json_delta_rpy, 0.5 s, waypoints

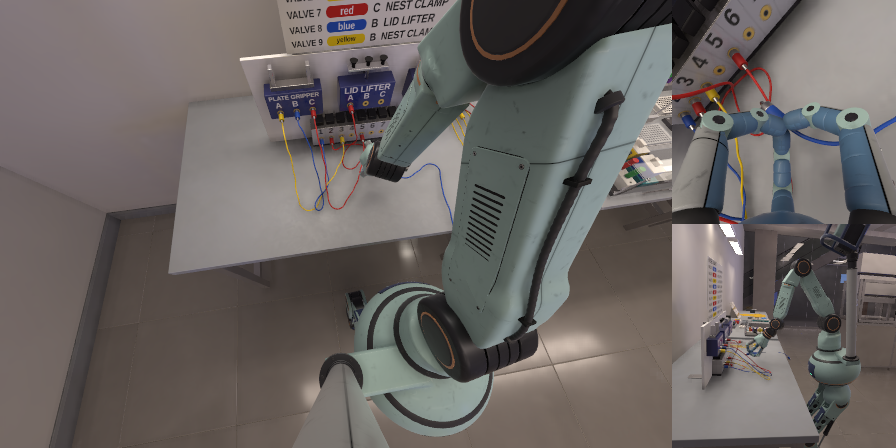R 462 12 70, 61 -14 -78, -78 -28 -56, 2, tips 0 -6 129, 10 2 132, -10 3 132. Base. Head -9 68. Camera 28 201 661, 37 -6 -93, -16 -99 0

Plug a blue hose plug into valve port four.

{"arm": {"position": {"x": 57.7, "y": 42.5, "z": -23.9}, "rotation": {"roll": 5.9, "pitch": -10.4, "yaw": -5.7}, "grip": 0.00, "thumb": {"thumb_x": 0.0, "thumb_y": 3.7, "thumb_z": -2.9}, "index": {"index_x": -11.7, "index_y": -3.6, "index_z": -8.5}, "middle": {"middle_x": 11.9, "middle_y": -4.5, "middle_z": -8.7}}, "base": {"forward": 0.2, "left": 0.0, "turn_left": 0.0}}
